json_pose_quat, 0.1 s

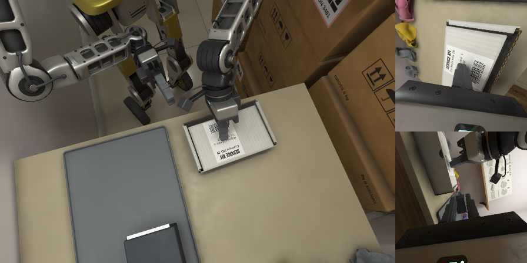R 375 -134 92, 98 -22 0, 0 0 100, 22. L 543 -96 81, 52 -25 -82, -73 36 -58, 0. Base. Camera 607 -250 642, -20 19 -96, 67 74 1
{"right": {"position": [0.375, -0.134, 0.092], "rotation": [0.552, 0.552, 0.441, 0.444], "gripper": 0.022}, "left": {"position": [0.543, -0.096, 0.081], "rotation": [0.160, -0.505, 0.809, -0.256], "gripper": 0.000}, "base": [0.000, 0.000, 0.000]}

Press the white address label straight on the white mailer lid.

{"right": {"position": [0.375, -0.134, 0.091]}, "left": {"position": [0.539, -0.094, 0.086], "rotation": [0.159, -0.505, 0.809, -0.255]}}
